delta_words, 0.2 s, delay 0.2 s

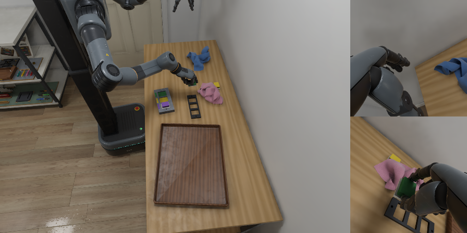R 62 839 842, 4 100 0, 100 -4 8, 7, tips 25 52 118, 29 106 123, 6 44 75, -13 40 66. L 46 642 1319, 0 100 0, -97 0 -25, 96, tips 17 13 122, 29 -106 123, 6 -107 125, -18 -107 121. Base. Camera 953, -1 81 59, 100 1 0

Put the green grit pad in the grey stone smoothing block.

R left 70 down 9 near 5 ccw 2 tipright 1 close 7t502516491i498483504m500500500r500500499 L right 0 B500500500
